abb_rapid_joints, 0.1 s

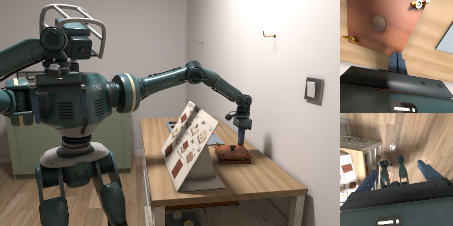R joints 107 32 -70 100 -69 115 -105, 397 -125 334, 0 0 -100, 0 -100 0, 110. L joints -56 131 -52 58 28 58 170, 279 729 68, 0 0 -100, -93 37 0, 2. Torso joints 367. Base. Camera 1178 -250 516, -83 51 -23, 53 85 0
T_ROB_R: MoveAbsJ [106.7,32.3,-69.6,99.6,-69.3,115.5,-105.3], vmax, fine, tool0;
T_ROB_R: g_MoveTo 110.0;
T_ROB_L: MoveAbsJ [-56.5,131.5,-51.6,58.2,27.5,58.5,169.9], vmax, fine, tool0;
T_ROB_L: g_MoveTo 2.0;
Set_torso [366.7];
Set_base [0.0,0.0,0.0];

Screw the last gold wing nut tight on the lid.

T_ROB_R: MoveAbsJ [106.6,32.3,-69.6,99.7,-69.3,115.4,-105.3], vmax, fine, tool0;
T_ROB_L: MoveAbsJ [-56.1,131.1,-51.0,58.2,26.4,58.1,164.2], vmax, fine, tool0;
T_ROB_L: g_MoveTo 1.3;
Set_base [-0.1,0.0,0.0];
